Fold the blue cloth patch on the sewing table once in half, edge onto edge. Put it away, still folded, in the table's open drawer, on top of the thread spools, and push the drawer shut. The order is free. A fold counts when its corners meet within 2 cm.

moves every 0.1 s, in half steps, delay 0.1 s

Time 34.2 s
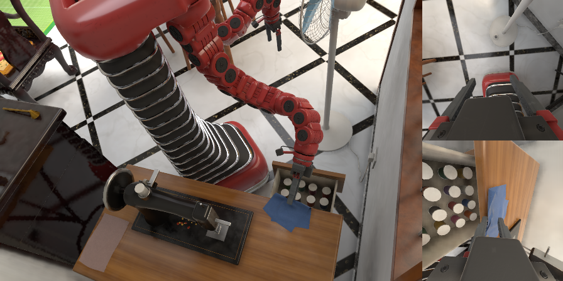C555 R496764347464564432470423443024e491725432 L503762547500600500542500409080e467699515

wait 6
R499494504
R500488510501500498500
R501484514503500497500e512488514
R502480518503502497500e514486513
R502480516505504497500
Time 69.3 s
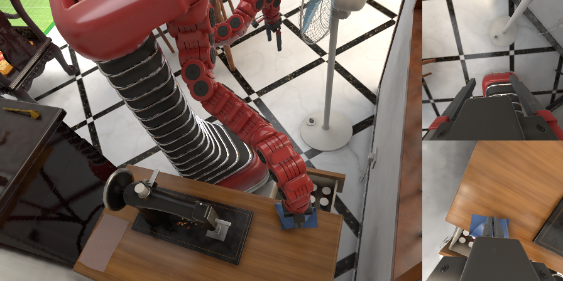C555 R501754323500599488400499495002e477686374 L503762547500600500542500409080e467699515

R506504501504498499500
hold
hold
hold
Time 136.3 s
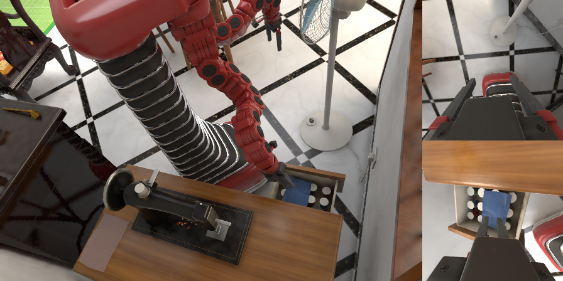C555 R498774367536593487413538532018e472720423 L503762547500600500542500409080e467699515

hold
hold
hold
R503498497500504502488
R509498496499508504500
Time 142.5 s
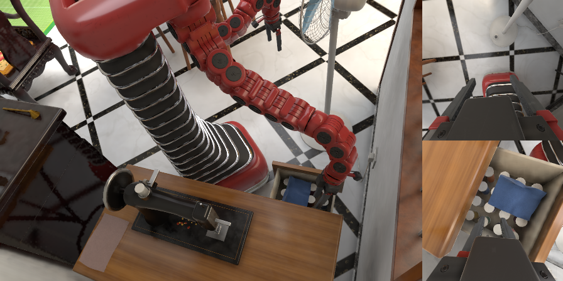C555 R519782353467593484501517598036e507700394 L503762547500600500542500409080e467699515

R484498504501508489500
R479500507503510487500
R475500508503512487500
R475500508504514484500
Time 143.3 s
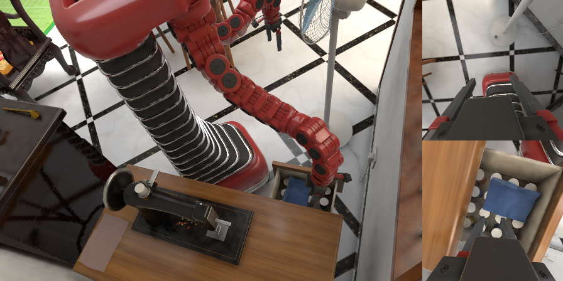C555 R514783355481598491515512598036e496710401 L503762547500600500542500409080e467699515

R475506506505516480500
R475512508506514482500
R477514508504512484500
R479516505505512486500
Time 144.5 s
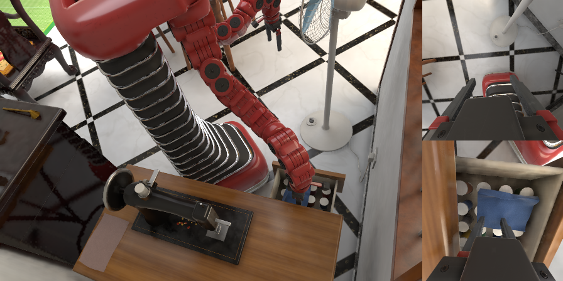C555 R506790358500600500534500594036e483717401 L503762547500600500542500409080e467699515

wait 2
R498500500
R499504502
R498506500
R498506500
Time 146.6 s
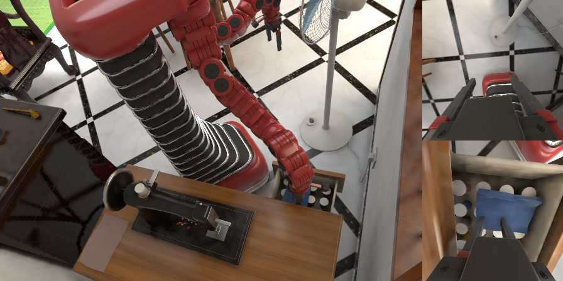C555 R506792358500600500534500594036e483718401 L503762547500600500542500409080e467699515

hold
R493502504
R491502504
R489502505
R487502505
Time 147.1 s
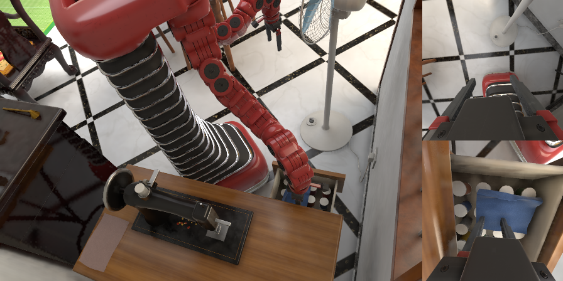C555 R505792358500600500534500594036e482718402 L503762547500600500542500409080e467699515

hold
R491502504
R492502502
hold
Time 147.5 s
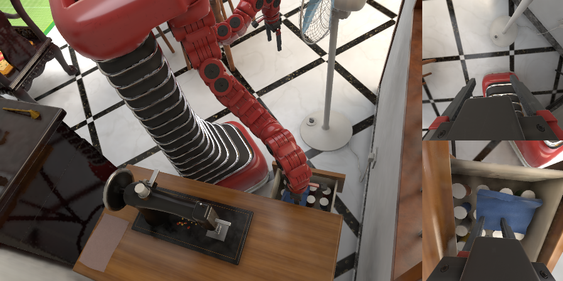C555 R504792358500600500534500594036e482719402 L503762547500600500542500409080e467699515

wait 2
R494502501
hold
R490502502
R488502503
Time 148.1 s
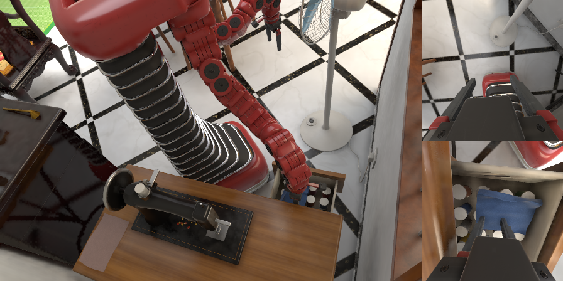C555 R504792359500600500534500594036e482719402 L503762547500600500542500409080e467699515

R486500503
R487500505
R487500505
R489500505
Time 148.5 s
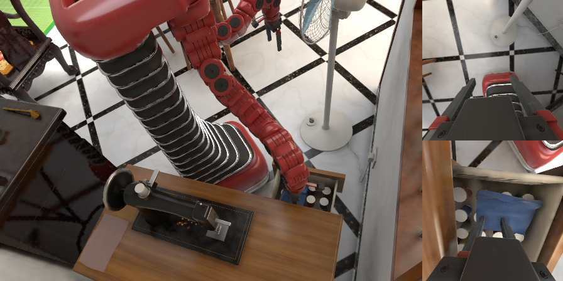C555 R502792359500600500534500594036e481720403 L503762547500600500542500409080e467699515

R489500505
hold
hold
hold
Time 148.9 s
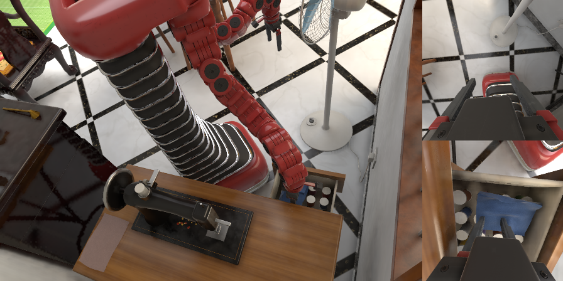C555 R501792359500600500534500594036e480720404 L503762547500600500542500409080e467699515

hold
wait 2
R498500500
hold
hold
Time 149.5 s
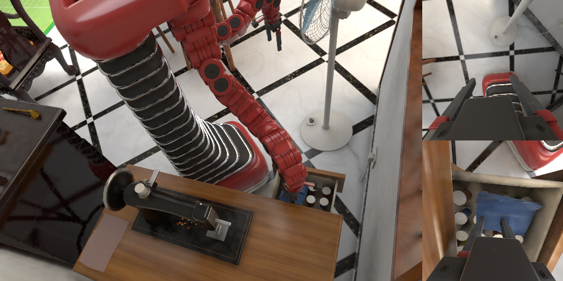C555 R501792360500600500534500594036e480720404 L503762547500600500542500409080e467699515

R498496500
R498490500
R498484500
R500480500
R504476499498496507500
R510474498497492511500
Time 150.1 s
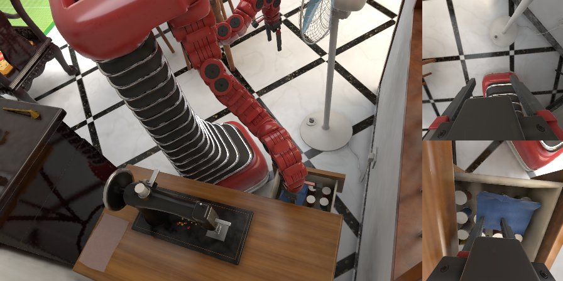C555 R501790360500600500534500594036e481719404 L503762547500600500542500409080e467699515

R517472496496488517500
R525476494497488519500
R529480493497488521500
R529484491497488523500
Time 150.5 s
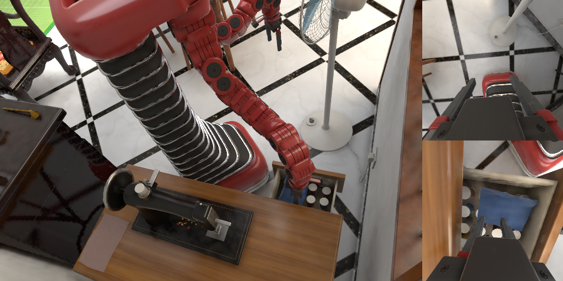C555 R504787359491600497528505596036e487716403 L503762547500600500542500409080e467699515

R528486489496488524500
R526490489496488524500
R526490487496488524500
R521494493497488521500
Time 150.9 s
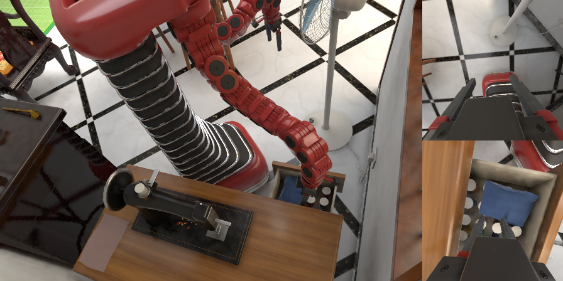C555 R509785357478597494520510597036e496711399 L503762547500600500542500409080e467699515

R520494489497490519500
R516496490498492515500
R514494490497494513500
R507496494499494511500e528458471
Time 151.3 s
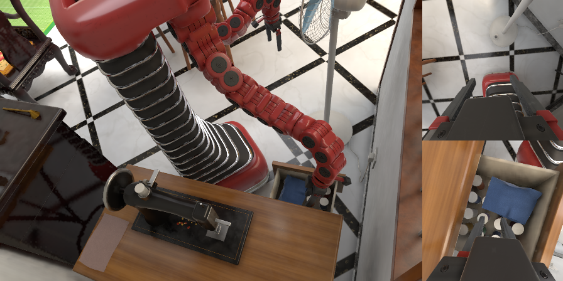C555 R512785356467594492513514598036e503704394 L503762547500600500542500409080e467699515

Re518468479
hold
R500494500
hold
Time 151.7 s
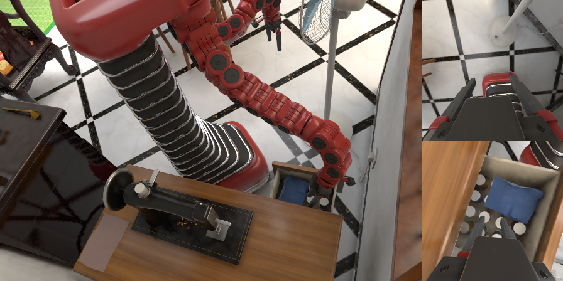C555 R513785355463593490511515598036e505700392 L503762547500600500542500409080e467699515

hold
R498498500500500500470
R499496502500496500500
R497496505502490500500
R496496507502484500500
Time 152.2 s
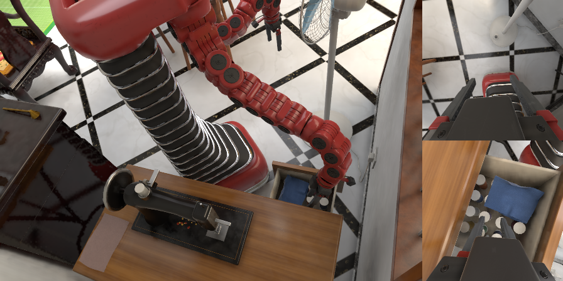C555 R513785355464593490510515598025e505701393 L503762547500600500542500409080e467699515

R493494506502480500500
R493492506502476500500
R492496508502472500500
R493494504502468500500
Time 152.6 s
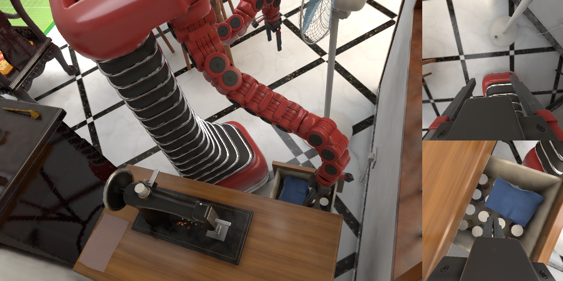C555 R513784356465593488501513599002e503704397 L503762547500600500542500409080e467699515

R489496505504466499500
R486496503504462499500
R486496503504460499500
R483498504504458501500
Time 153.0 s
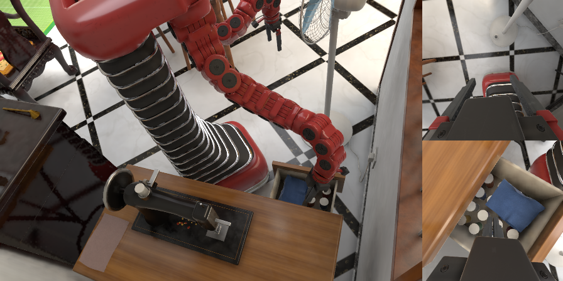C555 R512784356469594483480511597002e500710405 L503762547500600500542500409080e467699515

R484496500502456501500
R482500500504456501500
R481498498504454499500e482518537
R481498497504454499500
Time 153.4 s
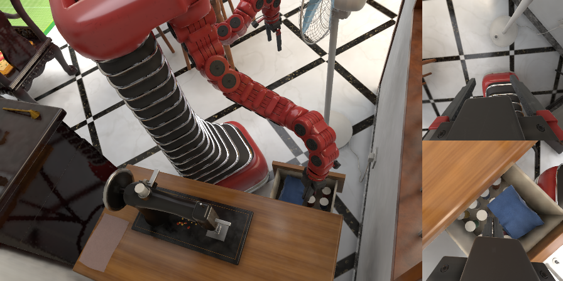C555 R510784356474594478457509590002e497714411 L503762547500600500542500409080e467699515

R481498497504454499500
R484496494502454501500
R482500494503454503500
R482504492501456506500
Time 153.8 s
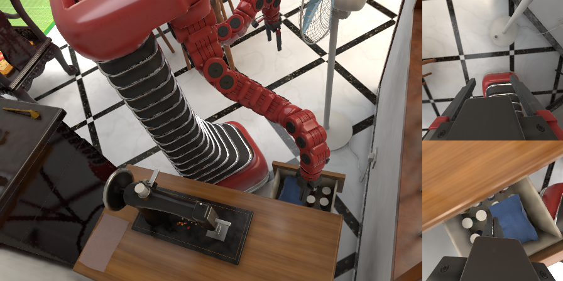C555 R507784356480595475438508578002e495716415 L503762547500600500542500409080e467699515

R481508488501458506500
R480512486499460506500
R480514484501462506500
R482514486501466506500
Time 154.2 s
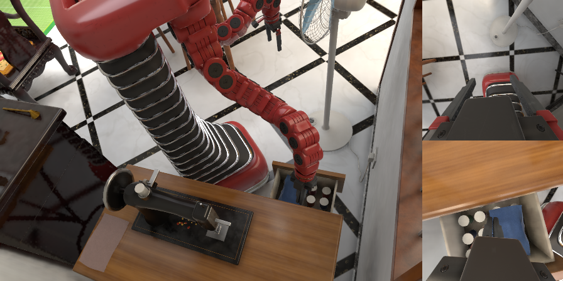C555 R504785354484594471419504558002e490720417 L503762547500600500542500409080e467699515

R482514484501468506500
R482512486499472504500
R482512486499474504500
R485510489500478502500
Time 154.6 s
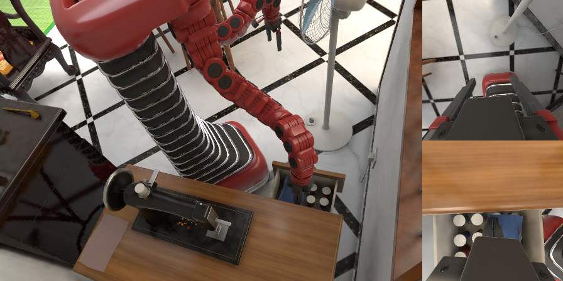C555 R501788351486594469410501543002e487722416 L503762547500600500542500409080e467699515

R489508490500482502500
R492504494
hold
hold
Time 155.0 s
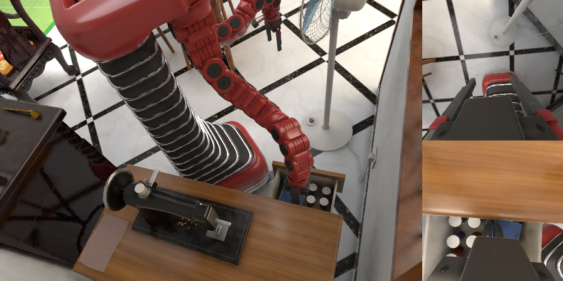C555 R500790350488594468406500535002e486723416 L503762547500600500542500409080e467699515

hold
R498500500
R498504500
R498508500
R500508500
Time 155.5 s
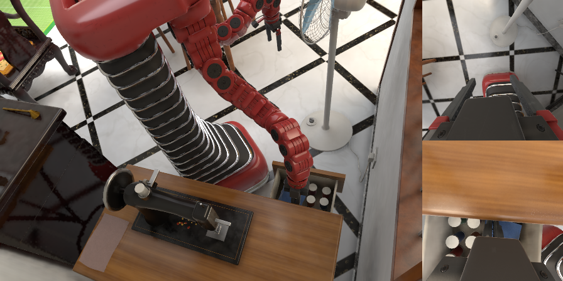C555 R500790350488594468406500534002e485723416 L503762547500600500542500409080e467699515

hold
hold
hold
hold
R498500500
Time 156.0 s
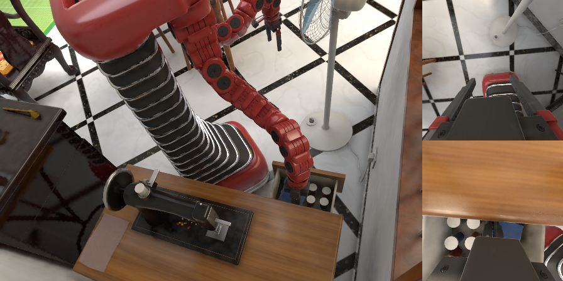C555 R500792349488594468406500534002e485724416 L503762547500600500542500409080e467699515

R498502500
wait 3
R495502503
R493502504
R491502504
R491502504
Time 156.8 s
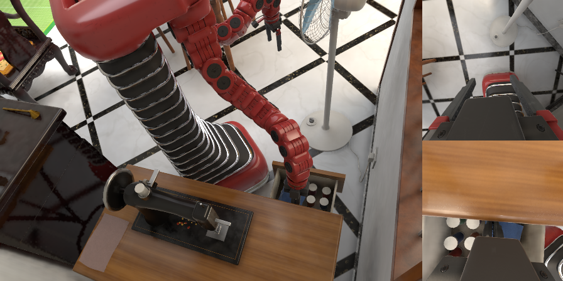C555 R500792350489594467406500534002e485724416 L503762547500600500542500409080e467699515

R489500505
R489500505
R491500504
R493500504
